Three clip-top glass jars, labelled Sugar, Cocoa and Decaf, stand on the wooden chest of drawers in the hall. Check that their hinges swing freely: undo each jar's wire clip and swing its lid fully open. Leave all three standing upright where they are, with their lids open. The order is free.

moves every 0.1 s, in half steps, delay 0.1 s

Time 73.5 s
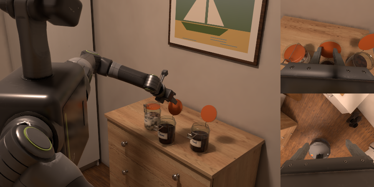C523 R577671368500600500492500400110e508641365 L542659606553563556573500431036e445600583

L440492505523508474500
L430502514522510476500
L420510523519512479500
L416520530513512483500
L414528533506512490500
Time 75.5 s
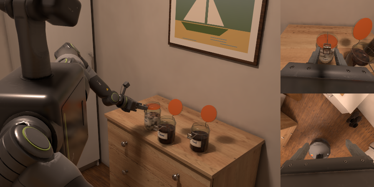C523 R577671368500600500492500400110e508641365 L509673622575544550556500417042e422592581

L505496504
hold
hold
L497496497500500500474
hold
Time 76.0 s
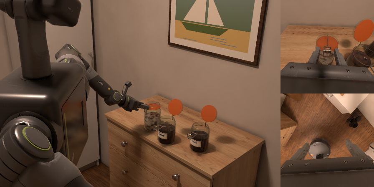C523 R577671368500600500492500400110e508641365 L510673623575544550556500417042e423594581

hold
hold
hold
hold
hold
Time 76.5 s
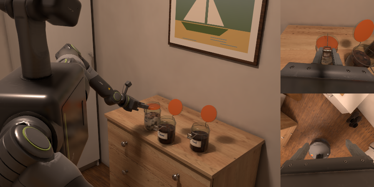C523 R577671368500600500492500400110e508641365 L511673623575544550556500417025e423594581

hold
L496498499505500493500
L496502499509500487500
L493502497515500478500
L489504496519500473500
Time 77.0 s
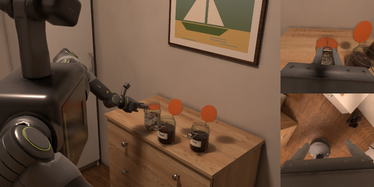C523 R577671368500600500492500400110e508641365 L510673623578536552556500417025e421598580

L489504496520498471500
L488504493519498473500
L486504492518498475500
L486502492515498478500
L488502493512500481500
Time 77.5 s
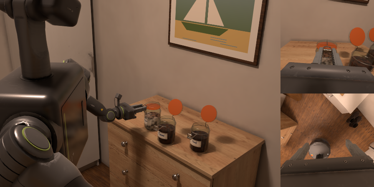C523 R577671368500600500492500400110e508641365 L508674621583504556556500417025e413620571

L490500494510500485500
hold
L495498496
L491502495499500502500
L487506491496500505500
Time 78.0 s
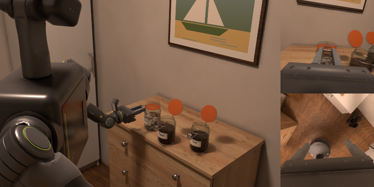C523 R577671368500600500492500400110e508641365 L507674620583493556556500417025e412628567

L481514488494500510509
L481520488493500512500
L483528489490500515500
L488530493486500518500
L493526495488500519500
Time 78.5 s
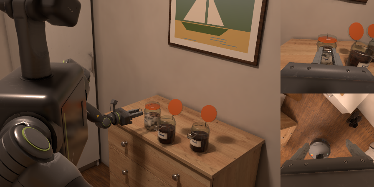C523 R577671368500600500492500400110e508641365 L503680618583507556556500417026e409625567

L497522497489500517500
L498516499491500513500
L499506497495500509514
L499500497496500505508
L496498499
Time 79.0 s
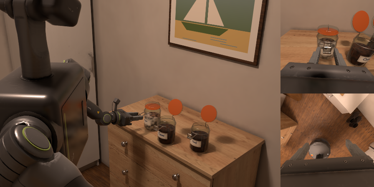C523 R577671368500600500492500400110e508641365 L503685618581522555556500417040e409621569

L496498499
hold
hold
hold
hold
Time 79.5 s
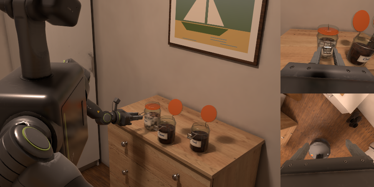C523 R577671368500600500492500400110e508641365 L503685618581522554556500417034e409621569

L510492508494500510500
L521486517488500521500
L531482520484500526500
L534482522481500527500
L528484517485500522500
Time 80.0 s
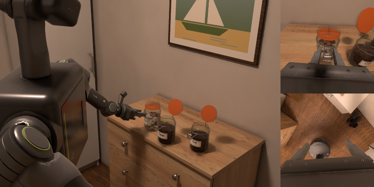C523 R577671368500600500492500400110e508641365 L508682622576540551556500417034e415611575

L516490508490500515500
L506494502
hold
hold
hold
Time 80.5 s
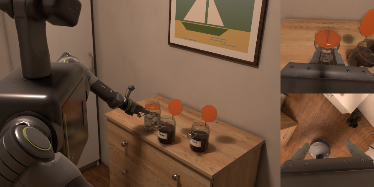C523 R577671368500600500492500400110e508641365 L512681624572550548556500417034e422603579

L498492499
L498484499
L498478499
L498474499
L501468503501500498500
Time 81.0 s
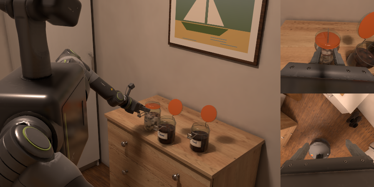C523 R577671368500600500492500400110e508641365 L512678624572550548556500417034e423599580

L507462505503500497500
L512456509503500497500
L518454514504500495500
L526456516505500491500
L531458520506500490500
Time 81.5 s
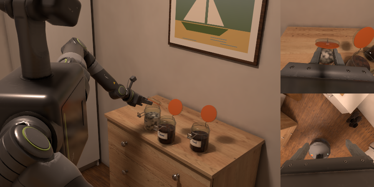C523 R577671368500600500492500400110e508641365 L516668627573546550556500417034e430587582

L536464524507500488500
L537472527509500488500
L537480527508500490500
L537488525506500490500
L533496521506500490500
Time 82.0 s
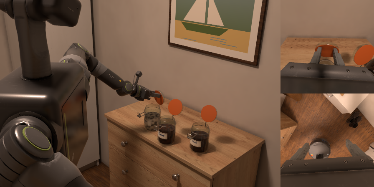C523 R577671368500600500492500400110e508641365 L527661634577536552556500417034e432593582

L528502517505500491500
L520502514505500493500
L513502509504500495500
L507502505
L502500501501500498500
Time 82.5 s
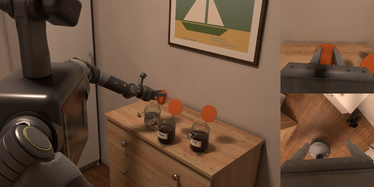C523 R577671368500600500492500400110e508641365 L534662639580528554556500417034e434608581

L500498500
hold
hold
hold
L481484488503500497538
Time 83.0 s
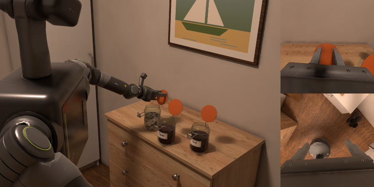C523 R577671368500600500492500400110e508641365 L535662639580528554556500417034e434610580

L464470477505500493500
L448456467507500492500
L440446460509500488500
L439442457511500483500
L445444459512500479500
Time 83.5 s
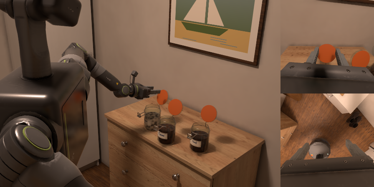C523 R577671368500600500492500400110e508641365 L523653632581519555556500417056e430593582

L457454468512500481500
L471466480510500485500
L484480492
L491490496503500497500
hold
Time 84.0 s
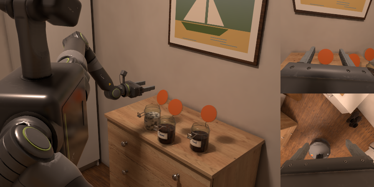C523 R577671368500600500492500400110e508641365 L515644626583504556556500417072e432580582

hold
hold
hold
hold
hold
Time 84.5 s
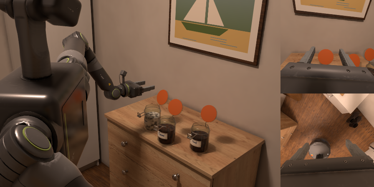C523 R577671368500600500492500400110e508641365 L515644626583504556556500417072e432580582

hold
hold
hold
hold
hold
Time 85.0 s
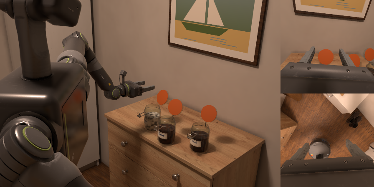C523 R577671368500600500492500400110e508641365 L515644626583504556556500417072e432581582

hold
hold
hold
hold
hold
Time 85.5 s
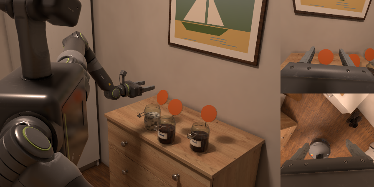C523 R577671368500600500492500400110e508641365 L515644626583504556556500417072e432581582

hold
hold
hold
hold
hold
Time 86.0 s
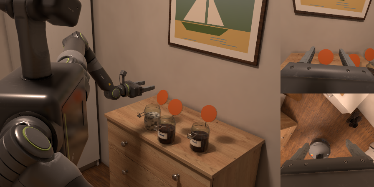C523 R577671368500600500492500400110e508641365 L515644626583504556556500417072e432581582

done
